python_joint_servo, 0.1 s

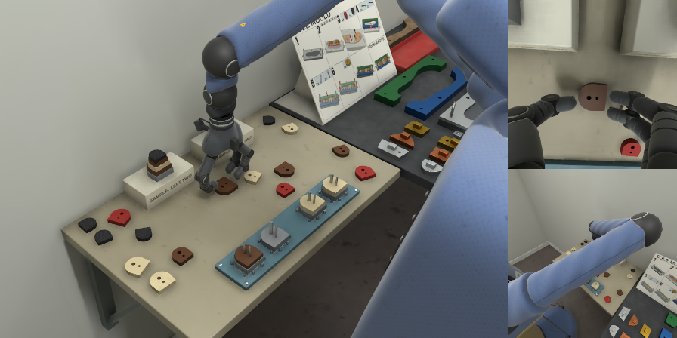R joints 108 23 -119 108 -65 9 -101, 719 -64 27, 1 -1 -100, 5 -100 1, 49, tips 0 -37 160, 15 35 161, -15 35 161. Torso joints 630. Base. Camera -119 675 967, 55 -55 -63, -71 -71 1
arm.servo_j([1.888, 0.405, -2.082, 1.878, -1.136, 0.154, -1.760])
arm.gripper.move(0.049)
arm.move_thumb(0.000, -0.037, 0.160)
arm.move_index(0.015, 0.035, 0.161)
arm.move_middle(-0.015, 0.035, 0.161)
torso.move(0.630)
base.move(0.000, 0.000, 0.000)

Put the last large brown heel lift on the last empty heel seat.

arm.servo_j([1.886, 0.404, -2.082, 1.876, -1.137, 0.156, -1.753])
arm.gripper.move(0.050)
